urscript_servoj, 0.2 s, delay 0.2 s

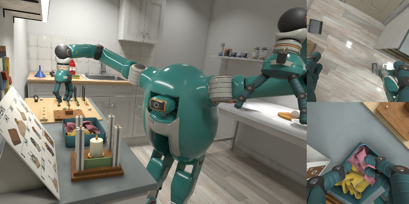R joints 94 110 -75 113 -74 89 8, 371 -448 178, -2 -3 -100, -95 -30 3, 22, tips 0 -20 145, 12 19 147, -12 19 146. L joints 117 125 -67 116 -66 100 -67, 325 453 339, 30 0 -95, 0 -100 0, 126, tips 0 75 145, 12 -74 147, -12 -74 147. Torso joints 453. Base. Camera 915 522 451, -78 -58 -23, -61 79 10
servoj([1.6461, 1.9152, -1.3070, 1.9717, -1.2860, 1.5474, 0.1336]) # right
rq_move(211) # right
set_thumb([0.000, -0.020, 0.145]) # right
set_index([0.012, 0.019, 0.147]) # right
set_middle([-0.012, 0.019, 0.146]) # right
servoj([2.0369, 2.1747, -1.1748, 2.0331, -1.1573, 1.7433, -1.1695]) # left
rq_move(0) # left
set_thumb([0.000, 0.075, 0.145]) # left
set_index([0.012, -0.074, 0.147]) # left
set_middle([-0.012, -0.074, 0.147]) # left
set_torso([0.453])
set_base([0.000, 0.000, 0.0000])

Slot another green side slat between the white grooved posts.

servoj([1.6320, 2.1705, -1.4894, 1.9311, -1.2865, 1.4277, -0.0122]) # right
rq_move(210) # right
set_index([0.012, 0.020, 0.146]) # right
servoj([2.0374, 2.1739, -1.1733, 2.0329, -1.1579, 1.7451, -1.1686]) # left
set_base([0.000, 0.000, -0.0001])
